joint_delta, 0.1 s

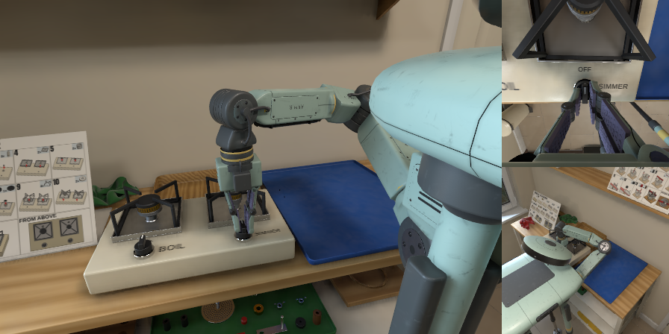R joints 10 114 -69 120 -58 96 112, 423 306 104, 0 -2 -100, 5 -100 2, 13. Torso joints 583. Base. Camera -73 353 443, 91 -13 -39, -15 -99 -4

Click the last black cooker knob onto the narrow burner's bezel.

R500500500499500500500511 B500500500
